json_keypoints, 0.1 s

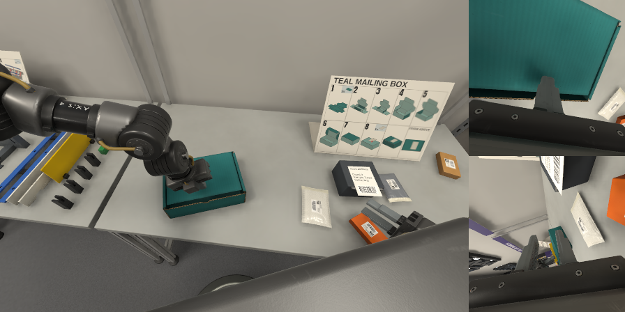R 248 -441 125, 91 38 -19, -19 -2 -98, 30. L 443 5 113, 16 -26 -95, -2 -96 26, 0. Head -14 52. Camera 124 -18 651, 60 -15 -79, -24 -97 0
{"right": {"points": [139.3, -486.4, 147.5, 252.9, -440.6, 149.5, 243.3, -441.7, 100.6]}, "left": {"points": [423.6, 36.6, 227.2, 443.0, -4.7, 115.8, 443.5, 14.5, 110.5]}, "head": [-0.246, 0.909]}

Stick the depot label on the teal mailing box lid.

{"right": {"points": [134.1, -490.5, 145.1, 248.9, -447.6, 147.3, 239.6, -449.0, 98.4]}, "left": {"points": [423.5, 35.4, 227.1, 442.9, -5.9, 115.6, 443.4, 13.3, 110.4]}, "head": [-0.247, 0.909]}
